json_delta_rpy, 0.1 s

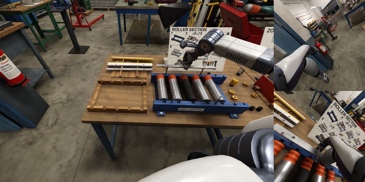R 514 -566 143, 1 0 -100, 87 -49 1, 20, tips 15 29 124, 24 64 125, 6 64 125, -10 43 56, -22 42 51. L 441 395 374, 42 0 -91, -91 0 -42, 96, tips 15 12 123, 21 -106 124, 4 -106 125, -13 -107 122, -28 -104 102. Base. Camera 121 -37 545, 61 -31 -72, -45 -89 0

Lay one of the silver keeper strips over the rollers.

{"right": {"position": {"x": -0.7, "y": -0.2, "z": -1.1}, "grip": 0.05}}
